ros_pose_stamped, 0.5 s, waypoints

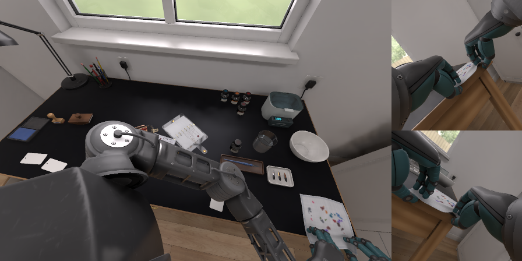R 645 -172 4, 31 47 -83, 46 69 56, 15, tips 14 33 124, 21 62 125, 4 63 125, -12 57 122. L 552 -126 5, 49 30 -82, -69 -44 -57, 10, tips 16 -36 122, 21 -59 125, 4 -62 125, -13 -58 121. Base. Camera 182 66 582, 17 52 -84, 95 -30 0
right_pose: {position: {x: 0.6454, y: -0.1721, z: 0.0042}, orientation: {x: 0.275, y: 0.916, z: 0.281, w: 0.084}}
right_gripper: {position: 0.0148}
right_thumb: {thumb_x: 0.0145, thumb_y: 0.0327, thumb_z: 0.1240}
right_index: {index_x: 0.0208, index_y: 0.0616, index_z: 0.1254}
right_middle: {middle_x: 0.0040, middle_y: 0.0633, middle_z: 0.1249}
right_ring: {ring_x: -0.0124, ring_y: 0.0574, ring_z: 0.1216}
left_pose: {position: {x: 0.5523, y: -0.1259, z: 0.0047}, orientation: {x: -0.834, y: 0.463, z: -0.149, w: 0.260}}
left_gripper: {position: 0.0100}
left_thumb: {thumb_x: 0.0164, thumb_y: -0.0356, thumb_z: 0.1224}
left_index: {index_x: 0.0210, index_y: -0.0595, index_z: 0.1247}
left_middle: {middle_x: 0.0038, middle_y: -0.0617, middle_z: 0.1245}
left_ring: {ring_x: -0.0125, ring_y: -0.0578, ring_z: 0.1214}
base: {forward: 0.0000, left: 0.0000, turn_left: 0.000}

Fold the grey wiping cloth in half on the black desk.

right_pose: {position: {x: 0.6419, y: -0.1765, z: 0.0044}, orientation: {x: 0.275, y: 0.916, z: 0.281, w: 0.083}}
right_gripper: {position: 0.0025}
right_thumb: {thumb_x: 0.0156, thumb_y: 0.0408, thumb_z: 0.1226}
right_index: {index_x: 0.0208, index_y: 0.0568, index_z: 0.1237}
right_middle: {middle_x: 0.0040, middle_y: 0.0595, middle_z: 0.1244}
right_ring: {ring_x: -0.0124, ring_y: 0.0569, ring_z: 0.1216}
left_pose: {position: {x: 0.5513, y: -0.1286, z: 0.0036}, orientation: {x: -0.835, y: 0.463, z: -0.144, w: 0.259}}
left_gripper: {position: 0.0049}
left_thumb: {thumb_x: 0.0156, thumb_y: -0.0392, thumb_z: 0.1223}
left_index: {index_x: 0.0208, index_y: -0.0558, index_z: 0.1237}
left_middle: {middle_x: 0.0038, middle_y: -0.0599, middle_z: 0.1247}
left_ring: {ring_x: -0.0126, ring_y: -0.0564, ring_z: 0.1215}
base: {forward: -0.0001, left: -0.0001, turn_left: 0.000}
